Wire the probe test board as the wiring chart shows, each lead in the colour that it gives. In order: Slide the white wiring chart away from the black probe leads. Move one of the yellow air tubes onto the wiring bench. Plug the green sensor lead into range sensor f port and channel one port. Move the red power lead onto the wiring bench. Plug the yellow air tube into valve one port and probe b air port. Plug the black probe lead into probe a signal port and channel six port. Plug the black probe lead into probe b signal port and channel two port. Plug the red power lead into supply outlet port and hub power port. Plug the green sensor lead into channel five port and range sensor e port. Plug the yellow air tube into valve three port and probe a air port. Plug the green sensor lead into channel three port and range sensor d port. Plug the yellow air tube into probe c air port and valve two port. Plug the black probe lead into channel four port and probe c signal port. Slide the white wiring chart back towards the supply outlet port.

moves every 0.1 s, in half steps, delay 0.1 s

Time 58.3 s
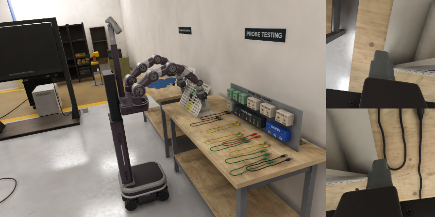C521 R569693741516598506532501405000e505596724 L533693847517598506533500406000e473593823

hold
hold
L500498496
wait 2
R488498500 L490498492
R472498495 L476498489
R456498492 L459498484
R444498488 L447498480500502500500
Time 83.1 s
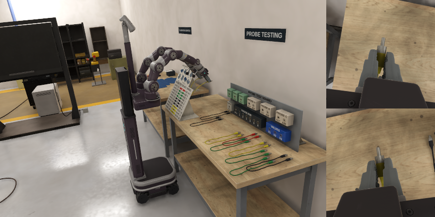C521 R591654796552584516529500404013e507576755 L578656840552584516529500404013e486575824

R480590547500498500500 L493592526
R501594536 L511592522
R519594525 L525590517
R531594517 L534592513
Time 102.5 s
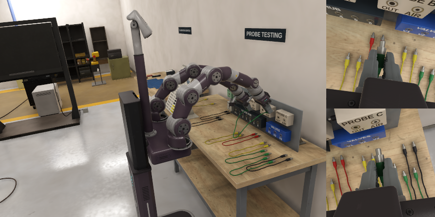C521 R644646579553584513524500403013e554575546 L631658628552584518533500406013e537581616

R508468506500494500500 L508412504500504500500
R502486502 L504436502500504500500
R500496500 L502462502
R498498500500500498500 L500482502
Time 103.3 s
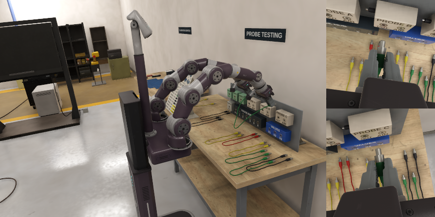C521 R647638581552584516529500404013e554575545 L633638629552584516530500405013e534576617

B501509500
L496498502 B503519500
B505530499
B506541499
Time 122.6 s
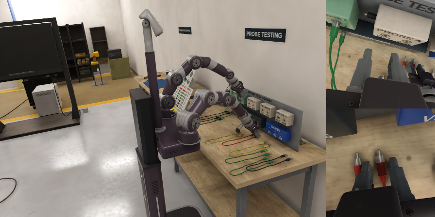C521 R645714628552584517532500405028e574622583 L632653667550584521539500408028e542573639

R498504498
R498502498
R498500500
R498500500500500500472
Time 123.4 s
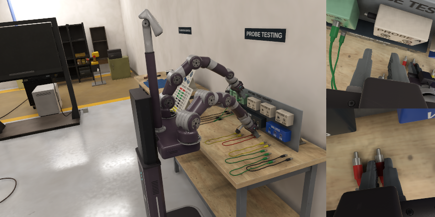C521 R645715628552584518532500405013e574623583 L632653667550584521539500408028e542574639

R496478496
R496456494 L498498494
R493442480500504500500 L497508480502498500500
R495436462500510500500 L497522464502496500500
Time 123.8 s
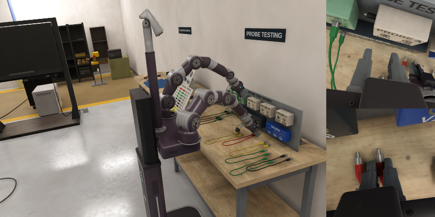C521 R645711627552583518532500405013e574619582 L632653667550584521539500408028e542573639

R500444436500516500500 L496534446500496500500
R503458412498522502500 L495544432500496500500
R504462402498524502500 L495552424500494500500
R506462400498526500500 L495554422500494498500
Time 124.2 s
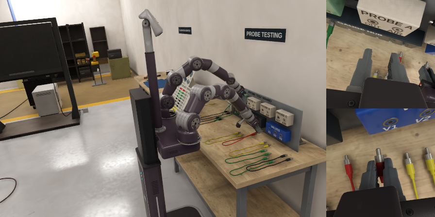C521 R645699615554583512522500402013e571607575 L631660656549584523542500409028e544576633

R504462402500526500500 L495554422500494498500
R504464404500526500500 L493554424500494500500
R505466408498524500500 L494562434500496500500
R503466414498522500500 L496572448500496498500
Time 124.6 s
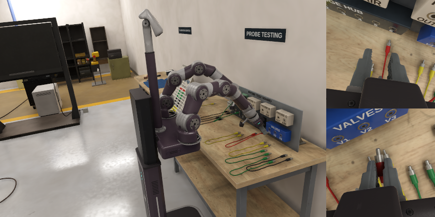C521 R646691594555583503503501400013e569599565 L631673639548584526546501411028e547582625

R502474434498518500500 L497578470
R500482456498512500500 L498576488498498500500
R499490478 L498560498
L498540502
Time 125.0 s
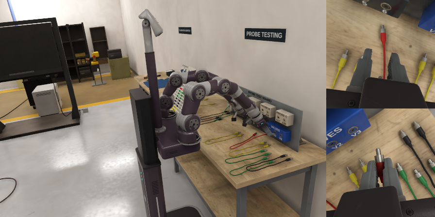C521 R647686579555583495490500400013e567594559 L630690631547584527549501413028e552594620

R498498498 L496518502
hold
hold
hold
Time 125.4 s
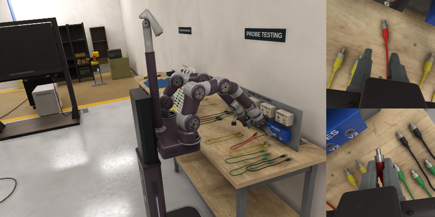C521 R647686578555583494490500401013e567593558 L630695632547584527549500413028e553598620

hold
hold
L498500502
R498496502
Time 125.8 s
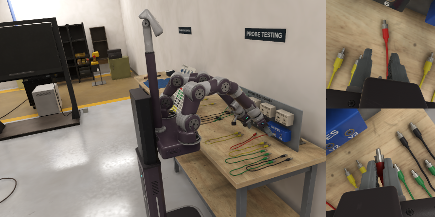C521 R647686578555583494490500401013e567593558 L630695632547584527549500413028e553598620

L498498502
hold
hold
hold
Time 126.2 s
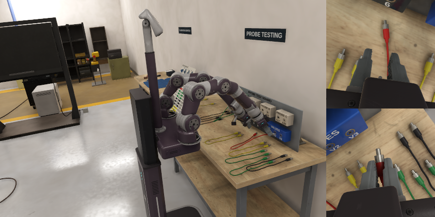C521 R647686578555583494490500401013e567593559 L630695632547584527548500413028e553598620

L512512504500492500500
L526528507500484500500
R498500500 L536538511500480498500
L542540512500478498500
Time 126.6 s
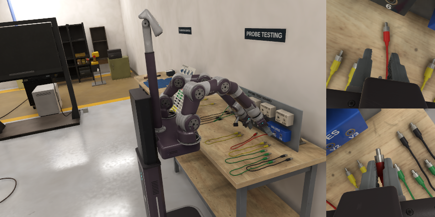C521 R647686578555583494490500401013e567593559 L633699633546584529554500416028e556603620

L543542514500478498500
L538542513500480498500
L529538513500488498500
L516532511
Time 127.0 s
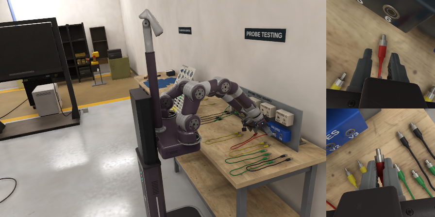C521 R647686578555583494490500401013e567593559 L643708636540584536567500426028e564617619

L506522508
L500514504
L500506500
L498506500
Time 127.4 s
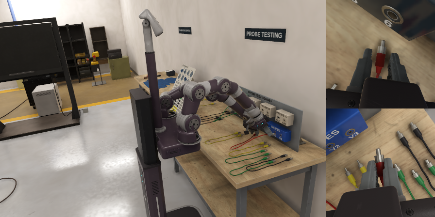C521 R647686578555583494490500401013e567593559 L646714637540584537568500427028e566624620

L498504500
L498502500
L498500500
hold
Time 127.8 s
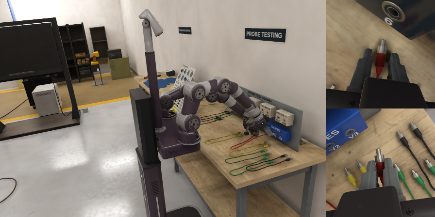C521 R647686578555583494490500401013e567593559 L646715637540584537568500426028e566626619

L498498500500500500472
hold
hold
hold
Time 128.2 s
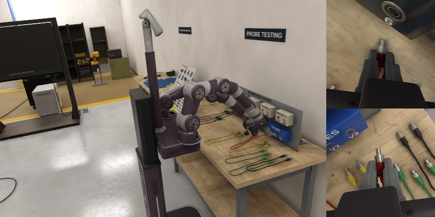C521 R647686578555583494490500401013e567593559 L646715637540584537568500426014e566626619

L496496500
L486480497
R498494500 L476458495
R504476502500494500500 L478436495500502502500
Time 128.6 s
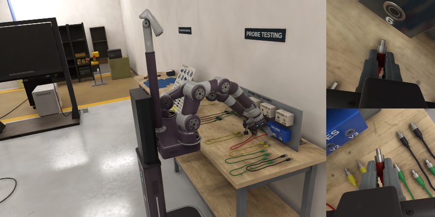C521 R647686578555584494490500401013e567593559 L644712637541584537568500426013e566623619

R512456506500488500500 L488418496500506502500
R520436509500482502500 L496404496500514500500
R527422513500476502500 L500396498500522500500
R529412517500474500500 L500390500500524502500
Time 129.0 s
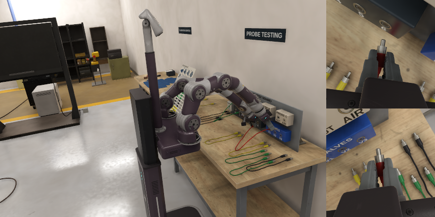C521 R651675580554584500501500400013e568587557 L642694636544583533561499421013e561608620

R527408517500476500500 L502390500500522502500
R521404519500478500500 L502390500500520502500
R517406519500480500500 L504392500500520500500
R517410519500482500500 L506390500500518500500
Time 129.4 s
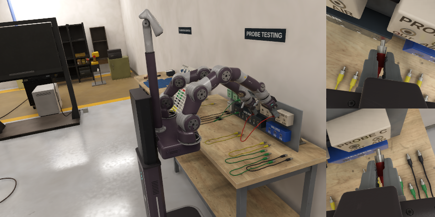C521 R656655584553584510518500402013e568577555 L643670636548584526548500412013e555591622

R515418517500484500500 L506392502500518502500
R511436514500488500500 L506394502500518500500
R506456510500492500500 L506400500500516500500
R500478504 L504422500500512500500
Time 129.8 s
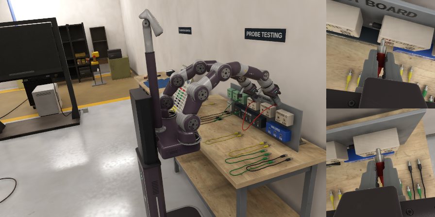C521 R660639587552584515528500404013e567574554 L645647636552583519535500406013e549580625

L502446500500510500500
R498498500 L500472500
hold
hold
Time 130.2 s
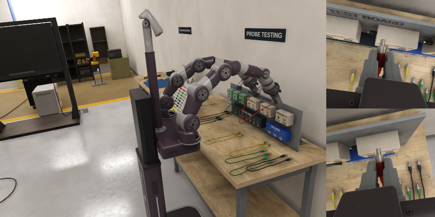C521 R660638587552584516529500404013e567573554 L646638636552584516530500405013e547576626

hold
L496498500
hold
L496498500
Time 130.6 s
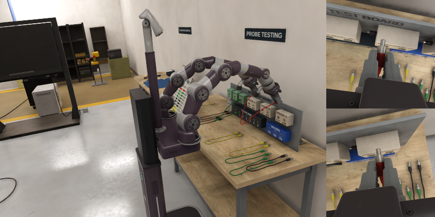C521 R660638587552584516529500404013e567573554 L646638636552584516530500405013e547576626

R496498500 L496498500
hold
hold
hold
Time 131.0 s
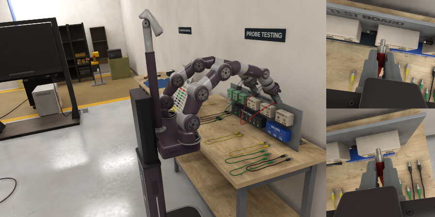C521 R660638588552584516529500404013e567573554 L646638636552584516530500405013e547576626

B500502500
B500506500
B500513500
B500520500
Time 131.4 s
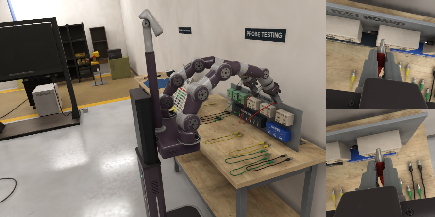C521 R659638589551584516529500404013e567573555 L645638637552584517530500405013e547576627

B500527500
B500534500
B501540500
B501546500
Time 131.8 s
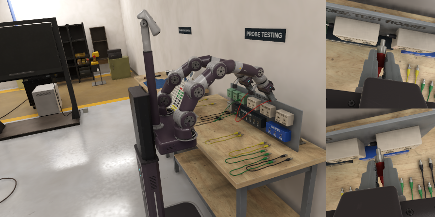C521 R655638602552584516529500404013e563573566 L641638650552584517530500405013e543576638

B500551500
B500555499
B501559499
B501563500
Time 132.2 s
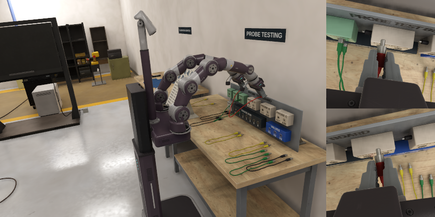C521 R649638623552584516529500404013e557573587 L635638672552584516530500405013e537576659

B500566500
B500569500
B500570500
B501571500
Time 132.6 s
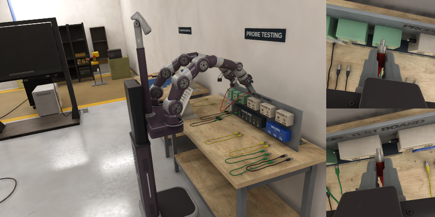C521 R640638652552584516529500404013e548573615 L626638700552584516530500405013e528576687

B501571500
B500570500
B500569500
B501567500
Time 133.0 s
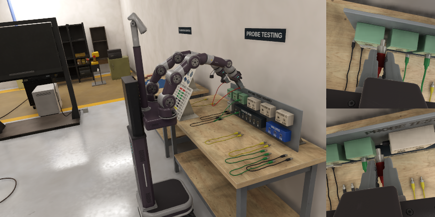C521 R631638683552584515529500404013e539573645 L617638731552584516530500405013e519576717

B501564500
B500560499
B500558499
B501553500
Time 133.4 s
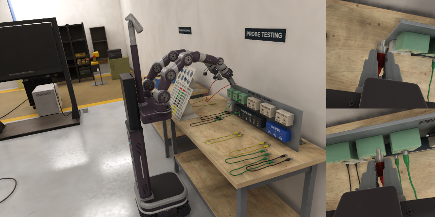C521 R623638709552584515529500404013e531573673 L609638758552584516530500405013e511576744

B501548500
B500543500
B500536500
B500530500
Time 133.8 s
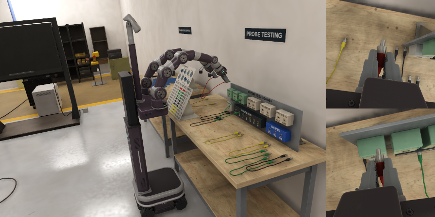C521 R617638729552584515529500404013e525573694 L603638778552584516530500405013e505576765

B500523500
B500517500
B500510500
hold
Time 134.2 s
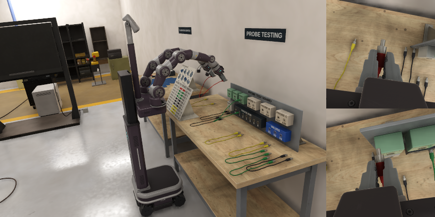C521 R614638738552584515529500404013e522573704 L600638786552584516530500405013e502576776

hold
hold
hold
hold
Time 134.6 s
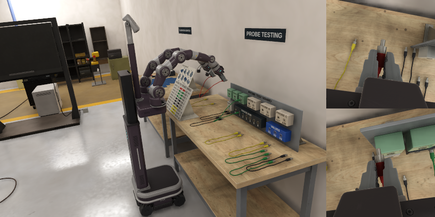C521 R614638738552584515529500404013e521573705 L600638786552584516530500405013e502576777

hold
hold
hold
R488516512 L488518506
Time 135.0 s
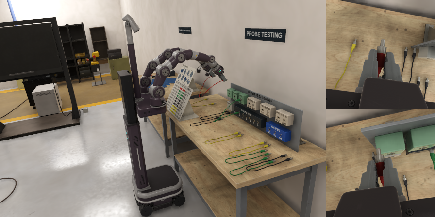C521 R614638738552584515529500404013e521573705 L600638786552584516530500405013e502576777

R477536527 L479540515
R466554541 L469558525
R458566550 L463572532
R456574554 L463582534
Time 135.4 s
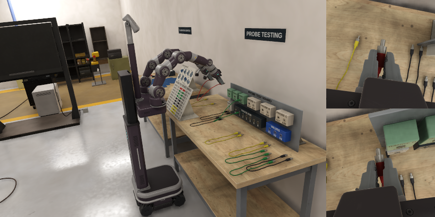C521 R609648745552584515529500404013e520575708 L596648790553584516530500404013e500576778

R460576554500498498500 L467586531
R470582549 L479590529
R482588543502498500500 L493592524
R501594534 L511592520
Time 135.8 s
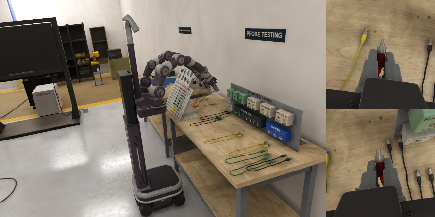C521 R602666756552584515529499404013e521581715 L590669797552584516530500404013e501580781

R519596525 L525592517
R531596519 L535590515
R537594513 L539588512
R540590510 L538586510
